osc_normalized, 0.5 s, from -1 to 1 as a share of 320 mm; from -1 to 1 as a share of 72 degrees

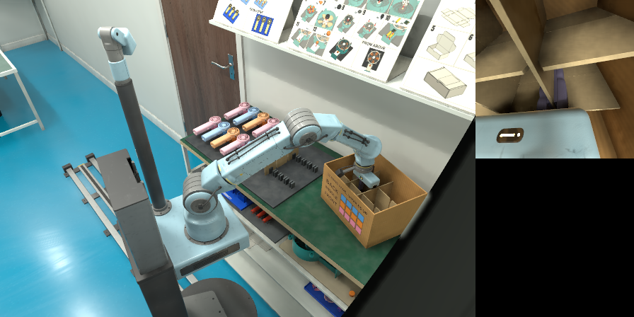R 662 -135 71, 0 0 -100, 8 100 0, 2. Base. Camera -178 -881 1085, 32 71 -63, 89 -46 -7

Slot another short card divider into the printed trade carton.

[0.000, 0.000, 0.000, 0.000, 0.000, 0.000, 0.58, 0.000, 0.000, 0.000]
